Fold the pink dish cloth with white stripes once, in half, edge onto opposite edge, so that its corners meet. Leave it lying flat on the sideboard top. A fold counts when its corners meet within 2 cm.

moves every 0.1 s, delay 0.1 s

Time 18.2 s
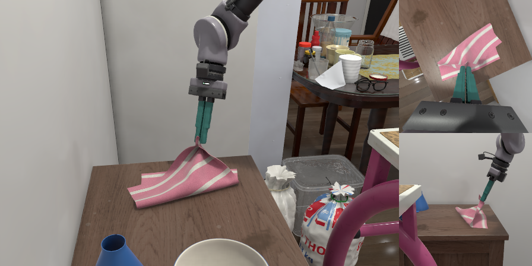C527 R505603441484591461407500537002e581477447

R519504497488512507500
R519505495488512507500
R517505495489511507500
R514504495491509506500
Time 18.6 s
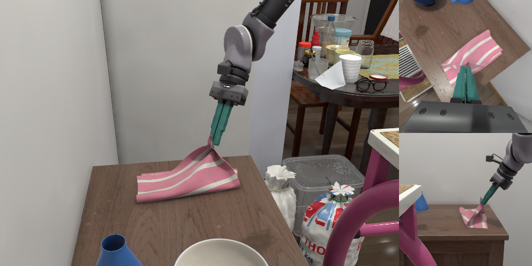C527 R512604441468581450415500553002e594479462

R508502496495505504500
hold
hold
hold
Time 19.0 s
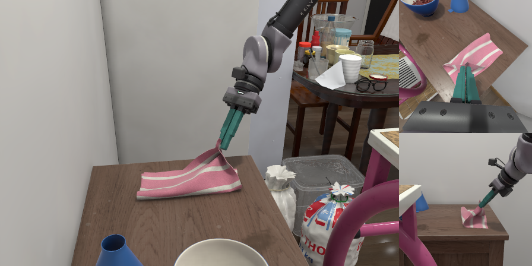C527 R516606439459574447420500560002e602483470

hold
hold
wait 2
R503506497498501501500
R507515495496501502500
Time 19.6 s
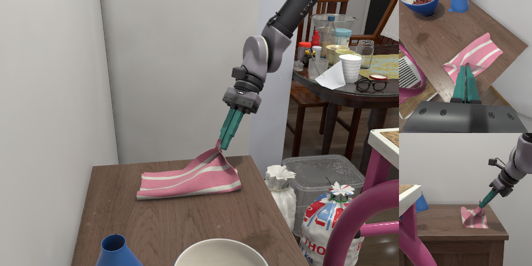C527 R516606439459574446420500560002e602483470

R510524495494501504500
R509527495494501505500
R506525497494501505500
R503517498496501503500
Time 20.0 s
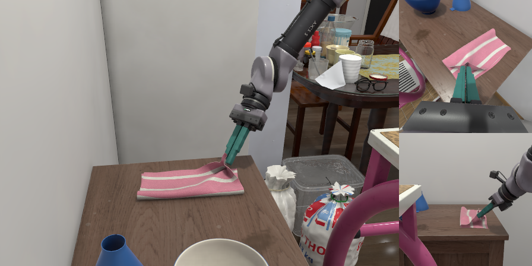C527 R519616437455567441421500561002e607495478

R501508499
hold
R500499499
hold
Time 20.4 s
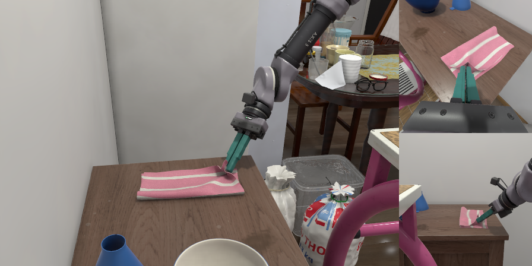C527 R520620437453565440421501561002e609502481

R501499499500500500533
hold
hold
hold
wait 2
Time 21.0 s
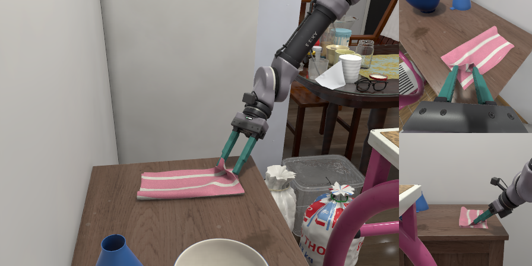C527 R520620437454565440421501561035e609502481

R501498500
R505493506
R509486511501499500500
R510478510506495499500
